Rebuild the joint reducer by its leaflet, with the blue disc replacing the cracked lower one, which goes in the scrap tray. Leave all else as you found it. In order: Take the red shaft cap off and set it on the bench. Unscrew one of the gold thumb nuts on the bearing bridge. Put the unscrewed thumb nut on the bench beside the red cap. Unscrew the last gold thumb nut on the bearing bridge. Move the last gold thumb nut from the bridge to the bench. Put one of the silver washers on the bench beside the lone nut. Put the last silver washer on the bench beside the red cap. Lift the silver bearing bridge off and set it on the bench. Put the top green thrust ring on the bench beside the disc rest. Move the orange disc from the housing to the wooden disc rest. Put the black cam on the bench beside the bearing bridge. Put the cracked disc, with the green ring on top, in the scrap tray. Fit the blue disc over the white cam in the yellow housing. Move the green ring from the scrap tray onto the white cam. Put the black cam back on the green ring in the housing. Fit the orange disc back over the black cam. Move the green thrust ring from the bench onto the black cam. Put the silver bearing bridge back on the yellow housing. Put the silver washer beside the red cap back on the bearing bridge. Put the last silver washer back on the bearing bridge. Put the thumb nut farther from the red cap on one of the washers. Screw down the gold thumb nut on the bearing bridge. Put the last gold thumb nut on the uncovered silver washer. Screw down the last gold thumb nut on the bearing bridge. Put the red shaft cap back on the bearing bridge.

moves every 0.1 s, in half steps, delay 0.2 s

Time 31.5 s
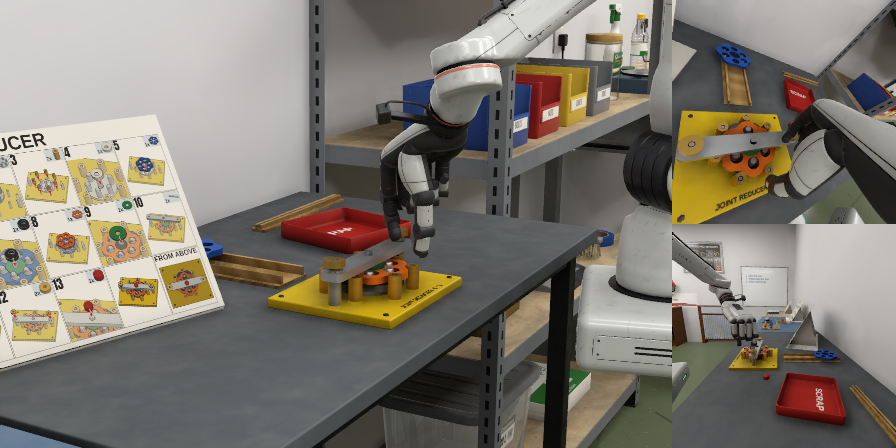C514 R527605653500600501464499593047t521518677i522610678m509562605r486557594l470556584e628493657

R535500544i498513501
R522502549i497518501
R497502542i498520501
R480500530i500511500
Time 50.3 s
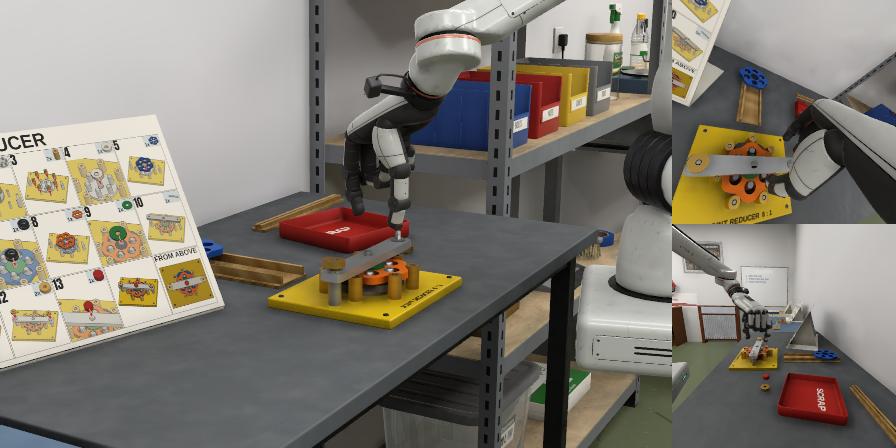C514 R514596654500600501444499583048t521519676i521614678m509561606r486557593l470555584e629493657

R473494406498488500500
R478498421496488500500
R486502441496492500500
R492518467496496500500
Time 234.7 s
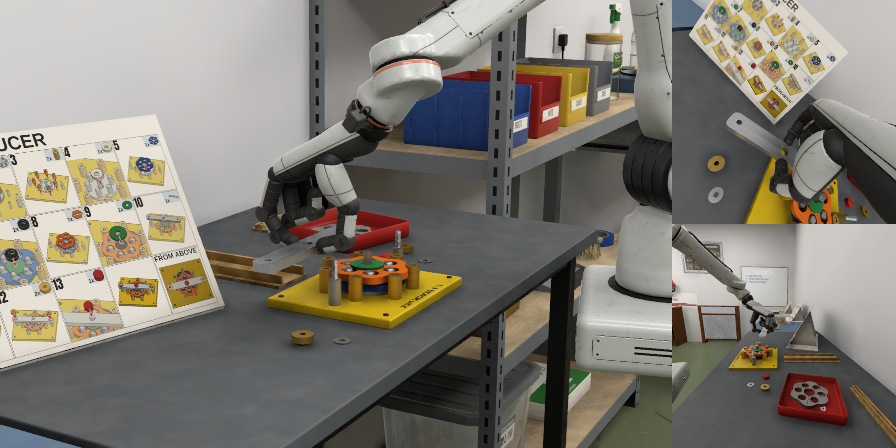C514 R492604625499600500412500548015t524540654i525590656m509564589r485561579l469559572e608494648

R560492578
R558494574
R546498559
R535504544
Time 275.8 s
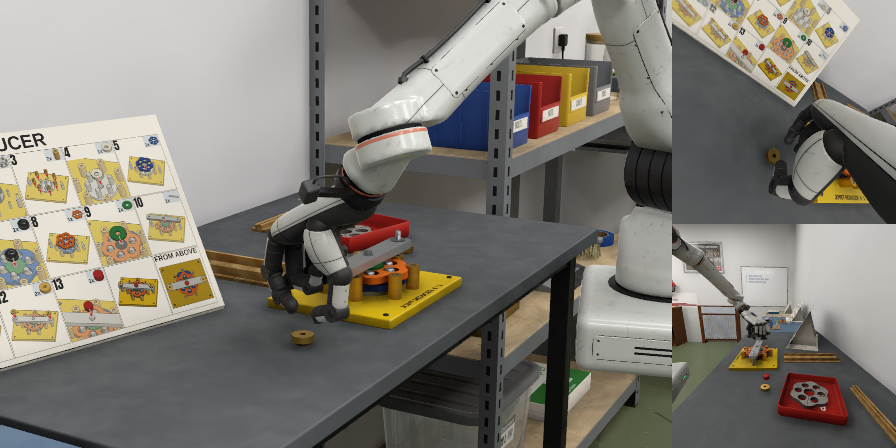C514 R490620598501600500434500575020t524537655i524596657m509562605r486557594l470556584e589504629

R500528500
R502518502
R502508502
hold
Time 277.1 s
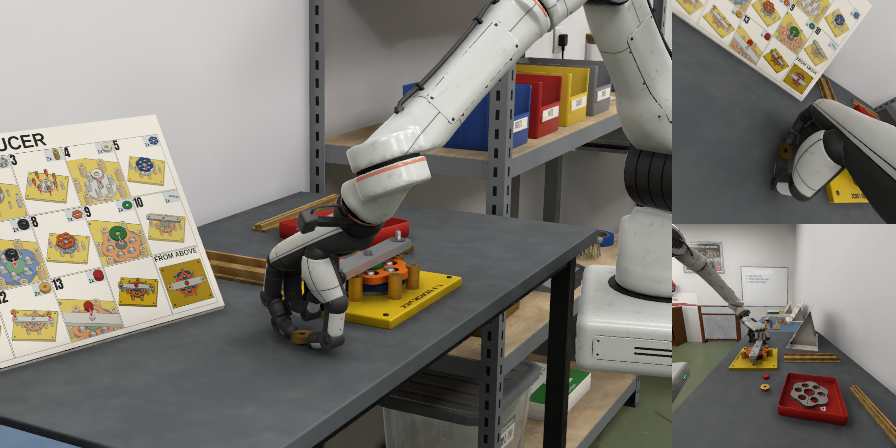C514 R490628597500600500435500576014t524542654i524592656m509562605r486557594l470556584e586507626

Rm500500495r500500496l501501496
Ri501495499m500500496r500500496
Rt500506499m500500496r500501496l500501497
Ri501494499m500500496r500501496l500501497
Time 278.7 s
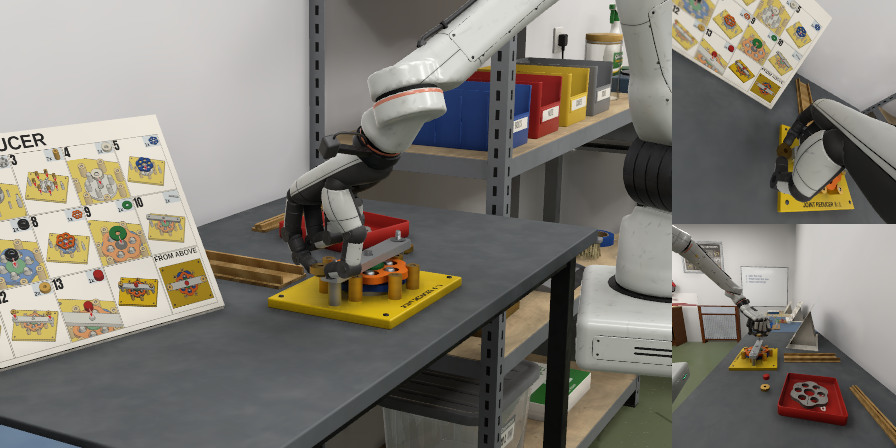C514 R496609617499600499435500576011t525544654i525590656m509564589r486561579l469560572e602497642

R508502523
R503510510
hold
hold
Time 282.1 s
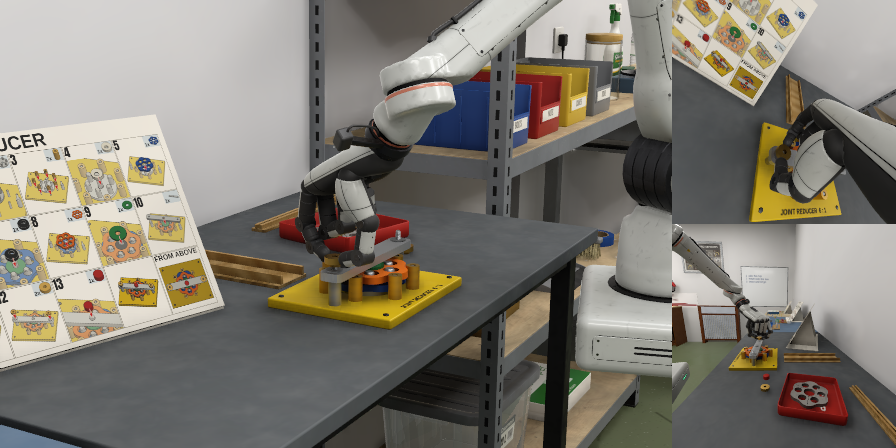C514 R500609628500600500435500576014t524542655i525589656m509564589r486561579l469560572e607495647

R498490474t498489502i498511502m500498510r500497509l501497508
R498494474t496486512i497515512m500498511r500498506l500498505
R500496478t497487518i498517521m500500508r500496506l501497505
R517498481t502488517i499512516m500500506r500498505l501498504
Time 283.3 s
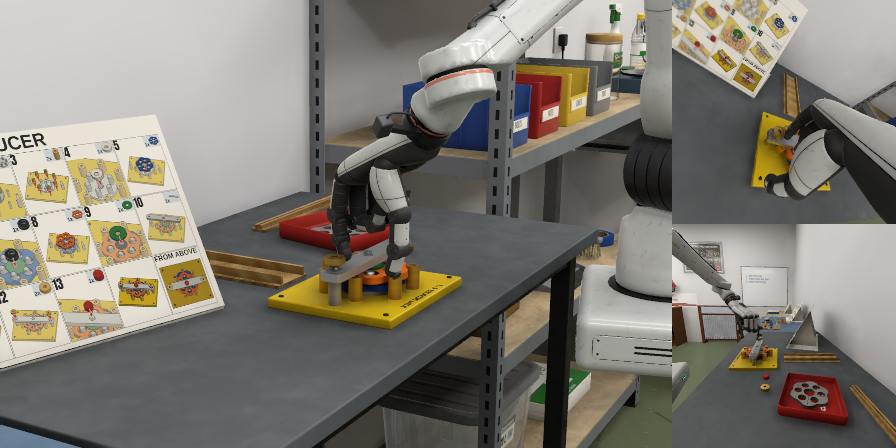C514 R513605621499600500435500576049t523518676i521616678m509562605r486557593l470555584e616493650

R474500496i500504500
R461500493
R453500483i501506501
R445500490i502513502
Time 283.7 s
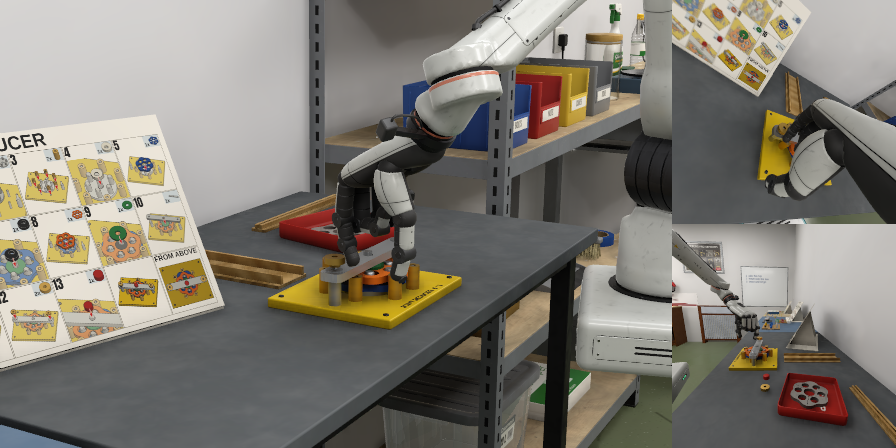C514 R512605617500600500435500576046t522518676i520609677m509562605r486557593l470556584e614494648

R448502508i501517502
R466500527i500519501
R488498533498500500500i499506499
R512496521i499497499
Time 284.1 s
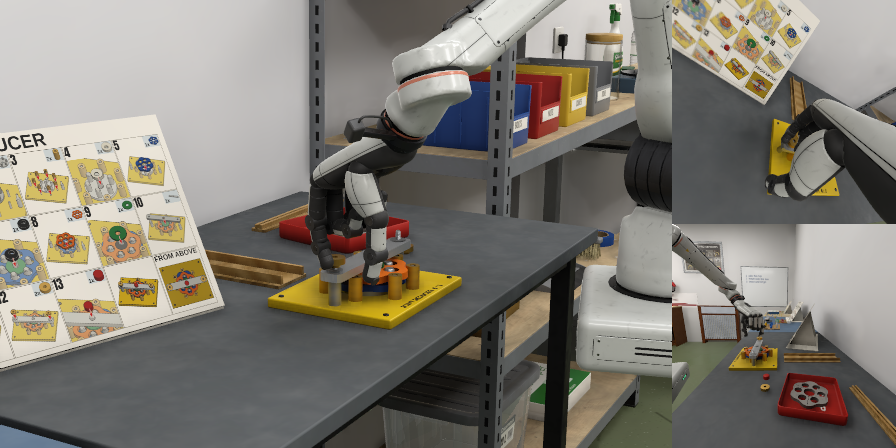C514 R502605615500600500435500576048t522518676i522613679m509562605r486557593l470556584e606495643

R529498508i500495500
R541500511i500496500
R547500519i499495500
R555500514i498489500
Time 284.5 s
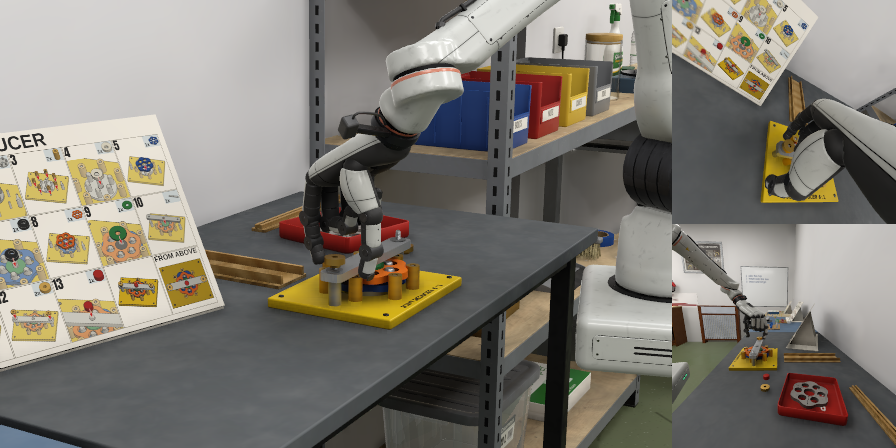C514 R503605619500600499435501576051t522518676i522619678m509562605r486557593l470556584e608495645

R552498494i499485500
R532498466i501487500
R506498449i501496500
R478500476i501503500
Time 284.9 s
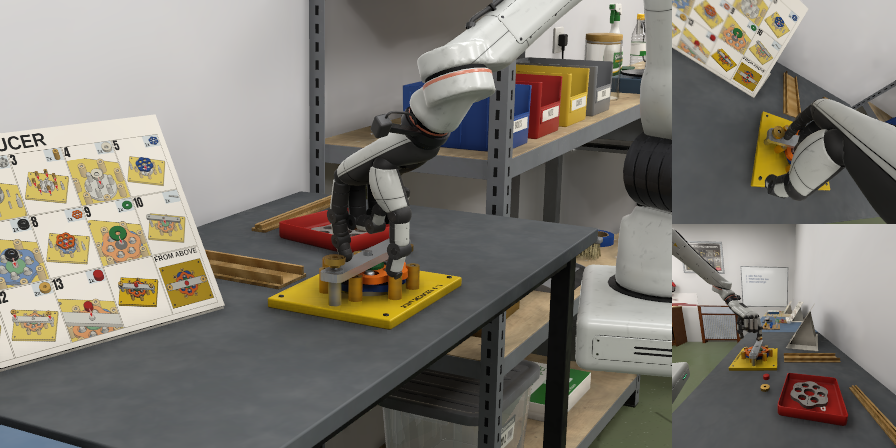C514 R513605621499600499435500576049t522518676i521614678m509562605r486557593l470556584e616493650

R461500511i500504500
R459500515
R458502501i500512501
R454502497i499519502
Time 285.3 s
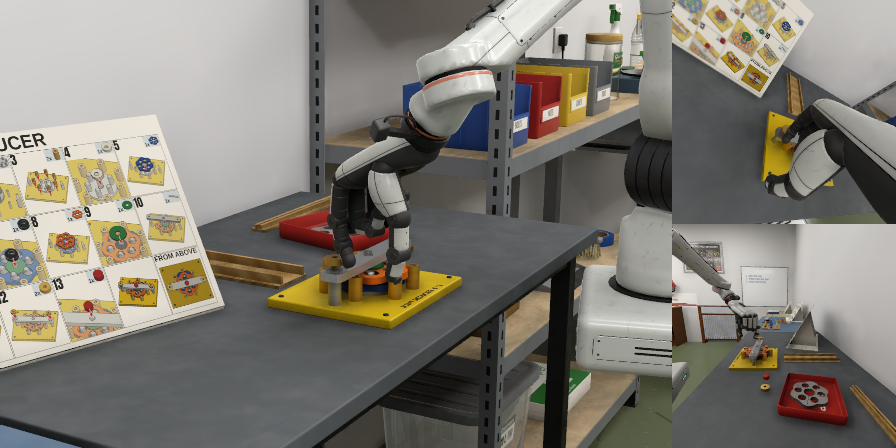C514 R510604616500600500435500576043t522518676i522604677m509562605r486557593l470556584e612494646

R453502510i499523502
R477502536i499519500
R504500550i500502500
R530496524i500494500
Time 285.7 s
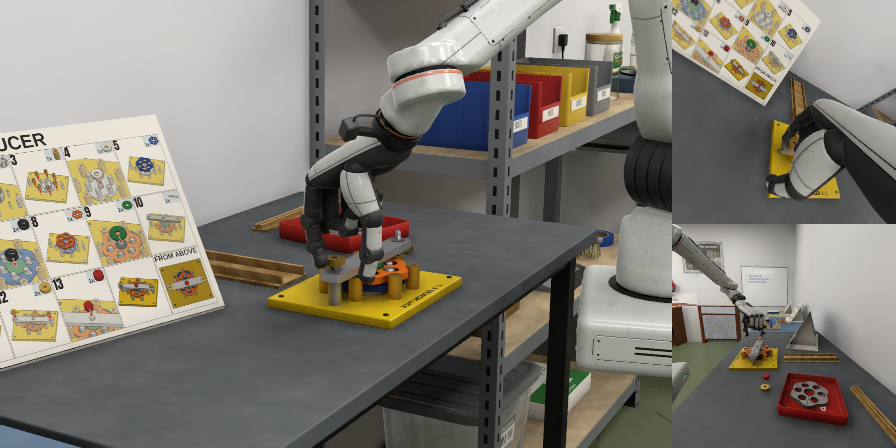C514 R501605616501600500435501576050t522518676i521617678m509562605r486557593l470556584e606496643

R543498491i500493500
R545498489
R544500505i500490500
R551500506i500483500
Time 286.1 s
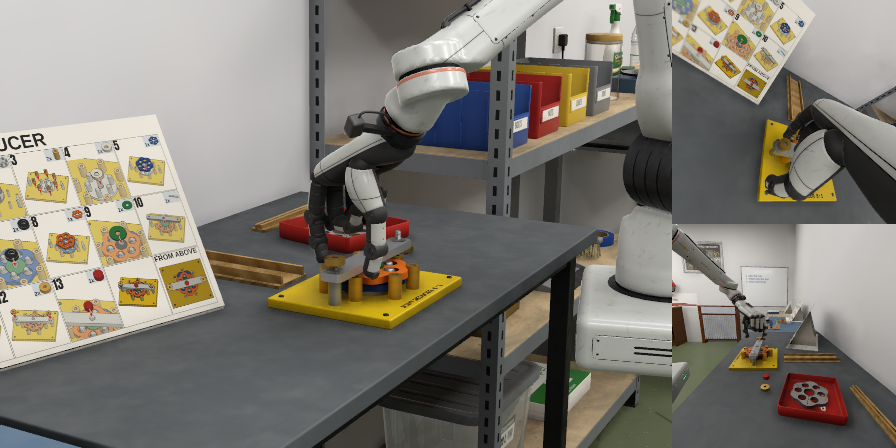C514 R505605620500600499435501576054t522518676i522624678m509562605r486557593l470556584e610494646

R548498494i501481500
R524498470i501486500
R497500454i500499500
R472500476i500505500
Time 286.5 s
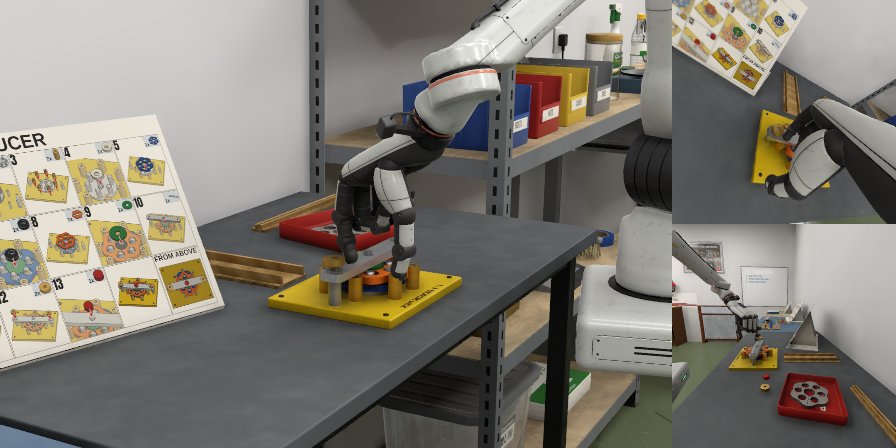C514 R514605620499600499435500576048t522518676i521612678m509562605r486557593l470556584e617493650

R459500511
R459500515
R460500501i500512501
R454502499i499519502
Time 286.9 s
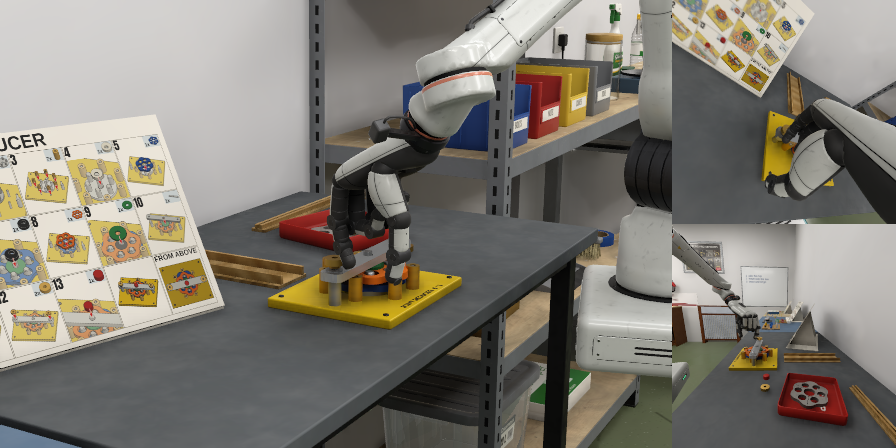C514 R510605616500600500435500576043t522518676i522604677m509562605r486557593l470556584e612494646

R453502510i499522502
R477500536i498519501
R504498550i499502500
R530496526i500494500
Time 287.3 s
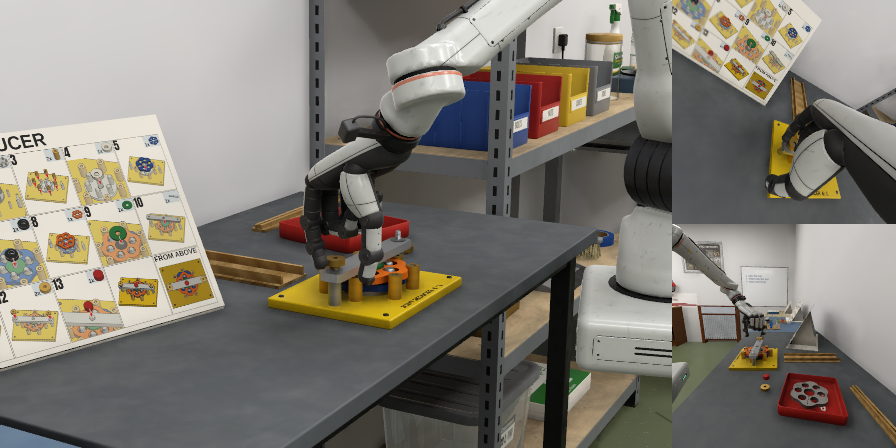C514 R501605616501600500435501576050t522518676i522617678m509562605r486557593l470556584e605496643

R543498491i501493500
R545498487
R544500503i500490500
R549500506i500483500
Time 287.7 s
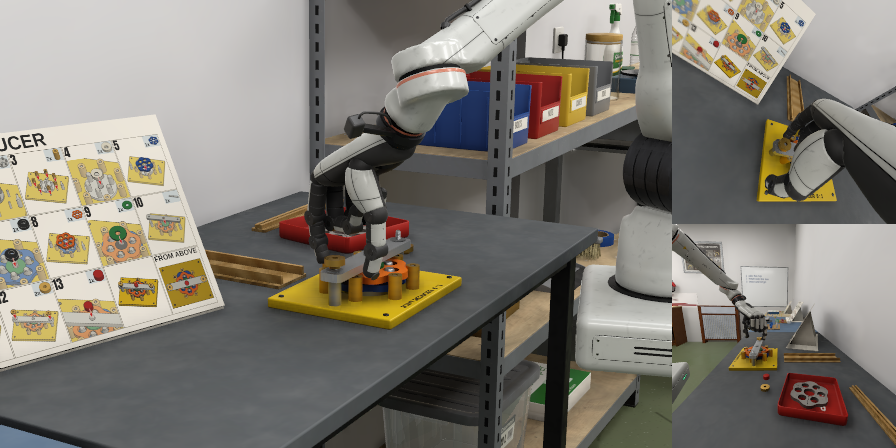C514 R505605620500600499435501576053t522518676i522623678m509562605r486557593l470556584e610494646

R548498496i501480500
R526498470i501485499
R497500454i500499500
R472502476i500505500
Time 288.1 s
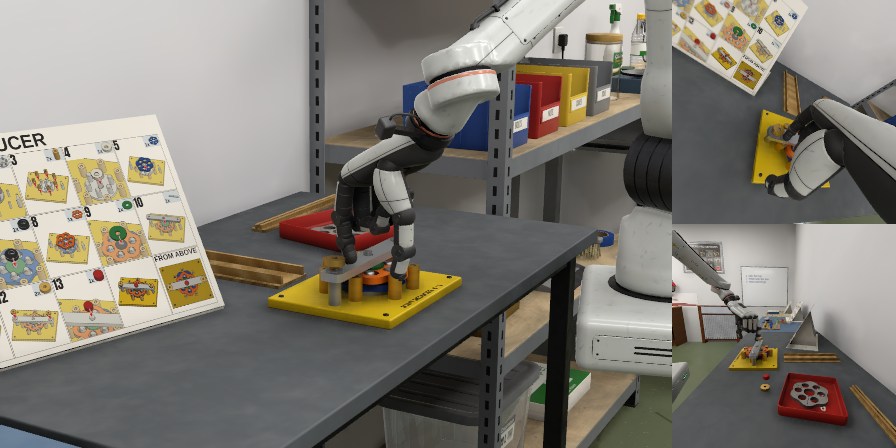C514 R514605621500600499435500576048t522518676i521612678m509562605r486557593l470556584e617493650

R459500511i500506501
R459498515
R460500501i500512501
R454502499i499519501
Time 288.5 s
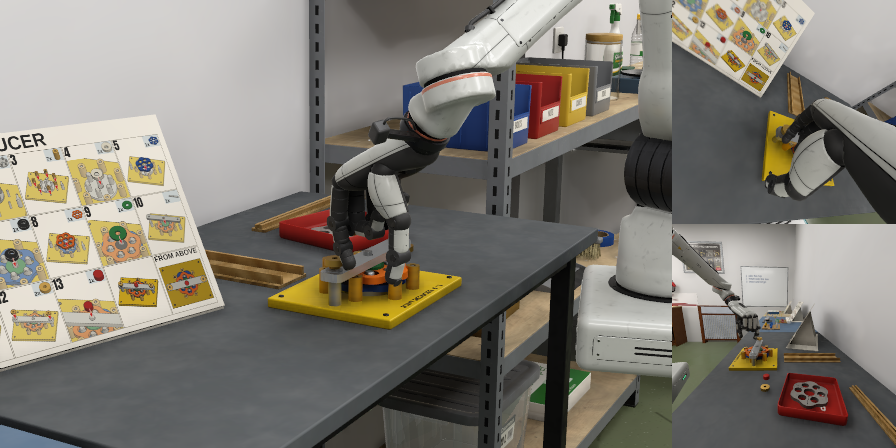C514 R510605616500600500435500576043t522518676i522604677m509562605r486557593l470556584e612494646

R453502510i499522501
R477500536i498519500
R506498550i500502500
R530496526i500494500
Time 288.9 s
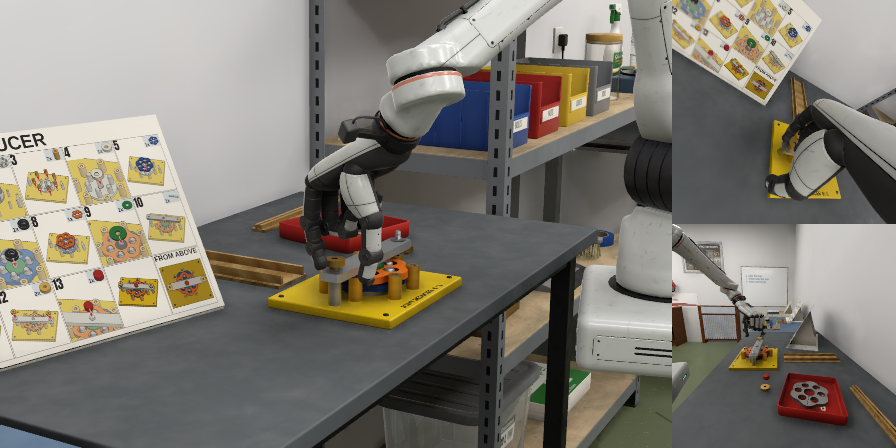C514 R501605616501600500435501576050t522518676i522617678m509562605r486557593l470556584e605496643

R543498491
R545498487i500496500
R542500503i500490500
R547500507i500483500
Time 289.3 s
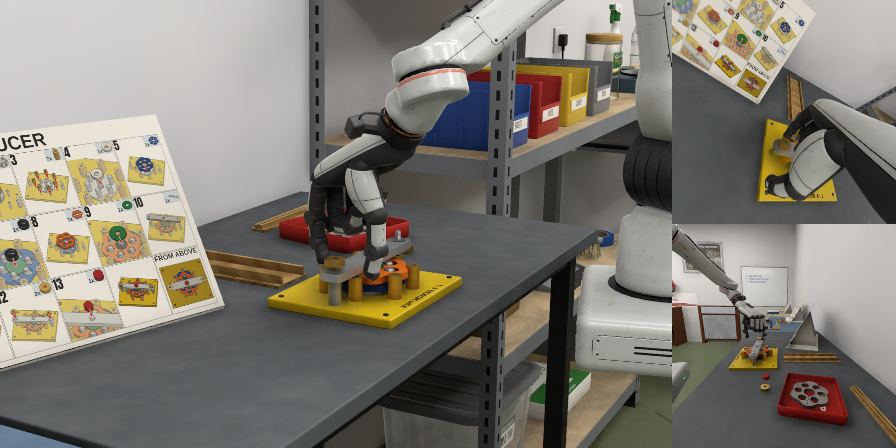C514 R505605620500600499435501576054t522518676i521624678m509562605r486557593l470556584e610494646

R548498500i501481500
R532498498i502485500
R512500501i501499500
Ri500505500
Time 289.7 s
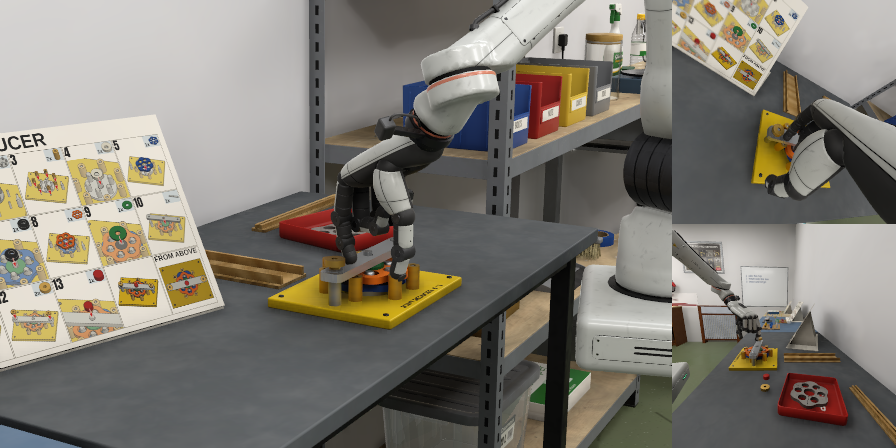C514 R514605621500600499435500576048t522518676i521612677m509562605r486557593l470556584e617493650

hold
hold
hold
Ri500501501
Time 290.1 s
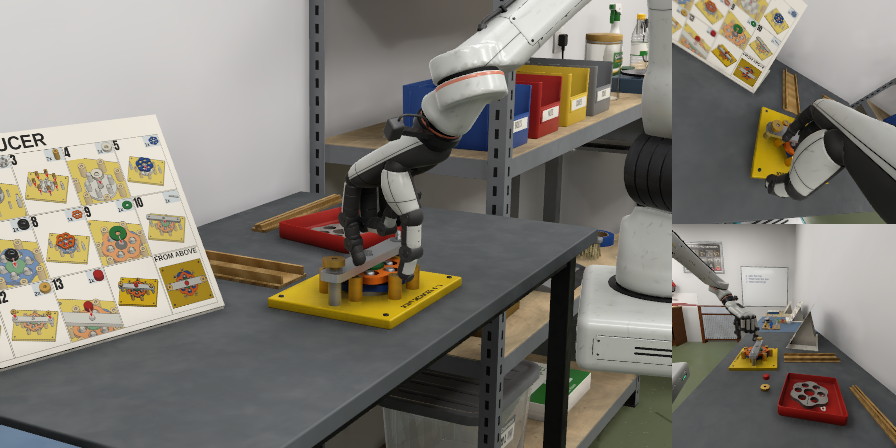C514 R515605621500600500435500576048t522518676i522613677m509562605r486557593l470556584e617493650

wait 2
R496498472
R488498451
R472500476502498500500
R459500513
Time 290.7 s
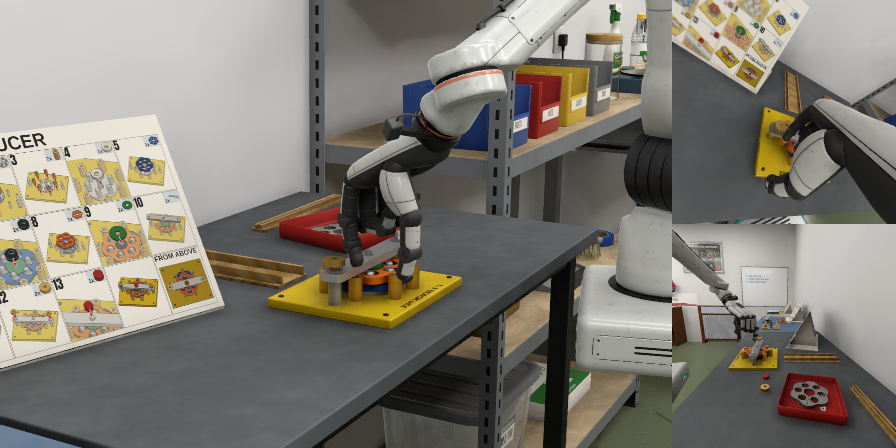C514 R515605617500600499435501576049t522518676i521615678m509562605r486557593l470556584e616493649

R459500515
R458500499i500512500
R454502497i499519501
R453502510i499522501
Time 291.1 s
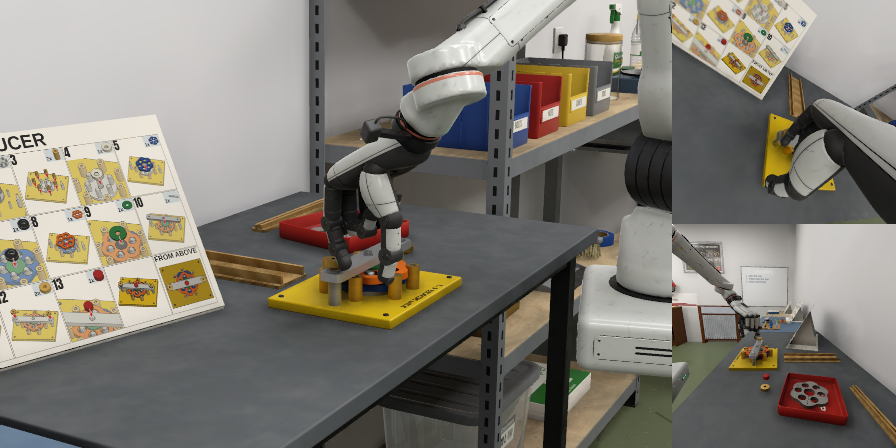C514 R508605615500600500434500575041t522518676i522600677m509562605r486557593l470556584e610494645

R477500536i498517500
R506498550i500501500
R532496526i500494500
R544498493i500493500
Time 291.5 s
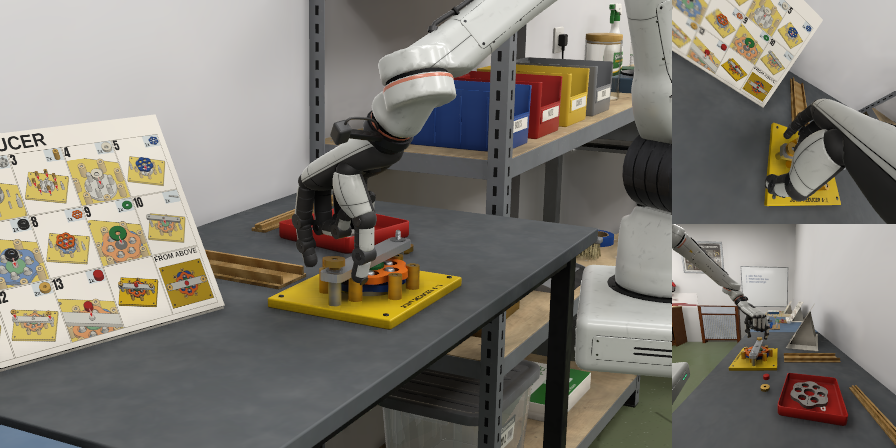C514 R500606620501600500434500576053t522518676i521622678m509562605r486557593l470556584e605496644

R543498489i500496500
R544500503i500490500
R549500506i501483500
R548498496i502480500
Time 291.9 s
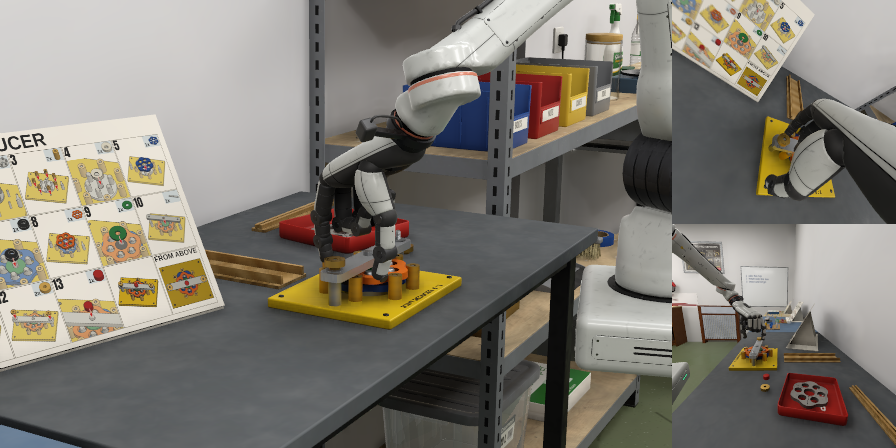C514 R508605621500600500434499575056t522518676i521629677m509562605r486557593l470556584e611494647

R526498470i502485500
R499500454i500499500
R472502476i500505500
R459500511i499506500
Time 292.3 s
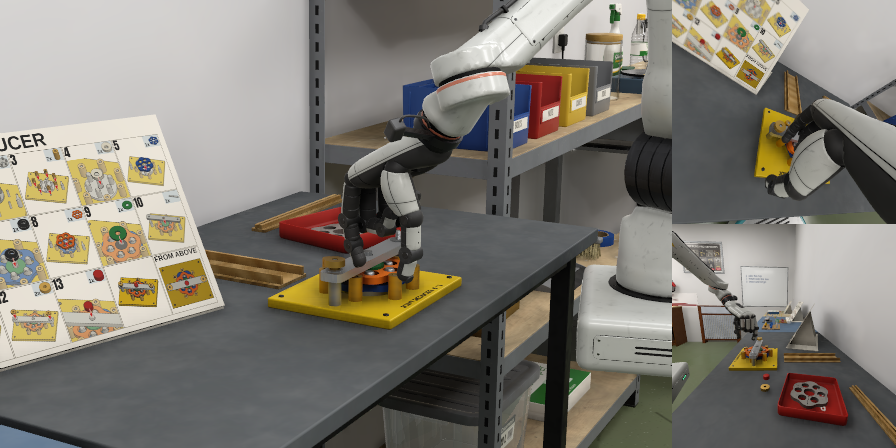C514 R515605617499600500434499575046t522518676i522608678m509562605r486557593l470556584e616493649

R457498513
R458500501i499512501
R454500499i499518502
R455500509i499522502
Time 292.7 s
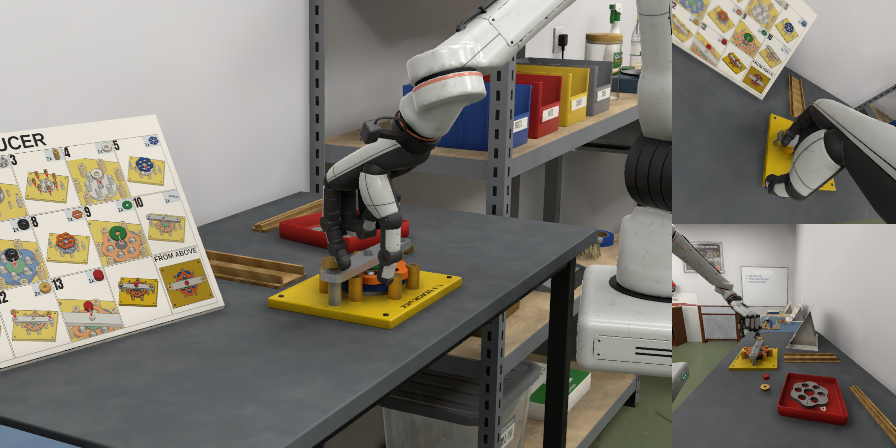C514 R507605615501600500434500575041t522518676i522600676m509562605r486557593l470556584e610494645

R479500536i499518501
R506498550i500502500
R530496524i500494500
R543498491i500493500
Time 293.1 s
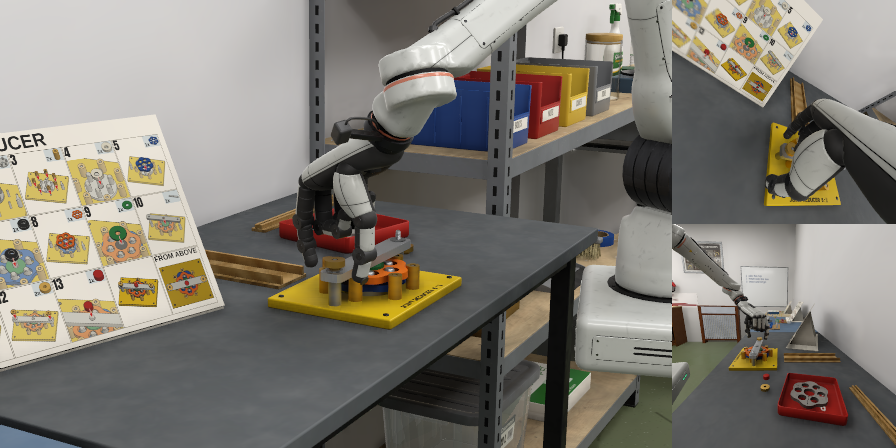C514 R500606620501600500434500575053t522518676i521623678m509562605r486557593l470556584e605496644

R543500489i500496500
R544500505i500490500
R549500506i500483500
R550498496i501481500
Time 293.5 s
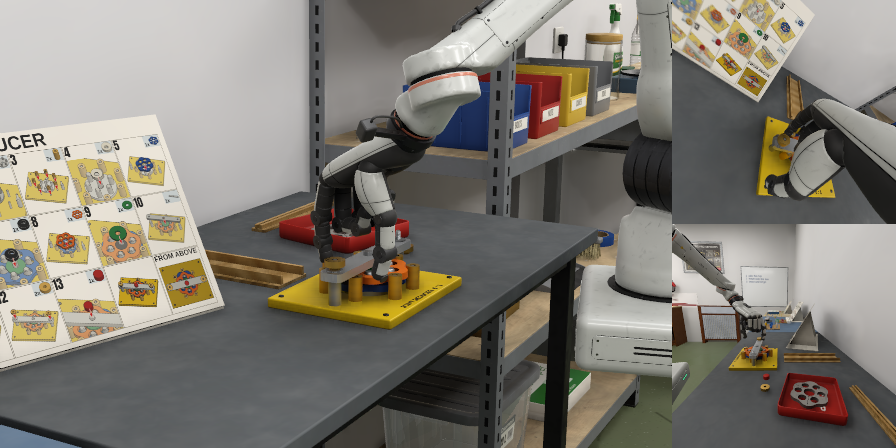C514 R508605621500600500434499575056t522518676i521628678m509562605r486557593l470556584e611494647

R526498470i502485499
R499500454i501499500
R472502476i500505500
R459500511
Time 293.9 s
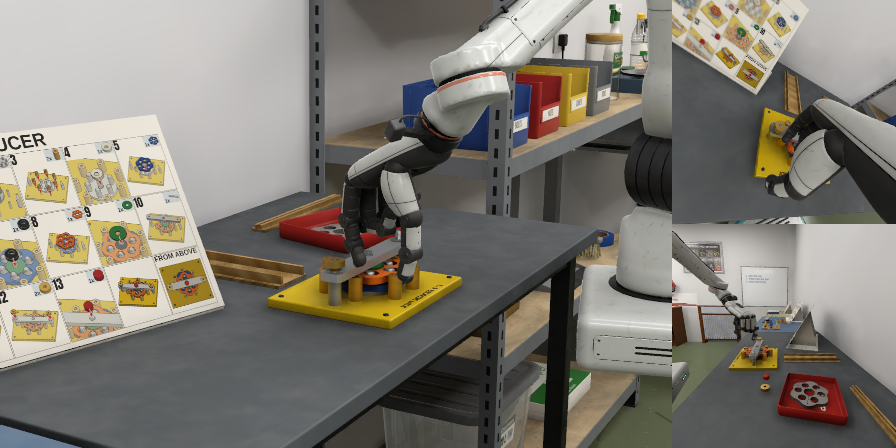C514 R515605617499600500434499575046t522518676i522608677m509562605r486557593l470556584e616493649

R457498513i500503500
R462498499i500512501
R476500498i499518502
R488500505i499521502
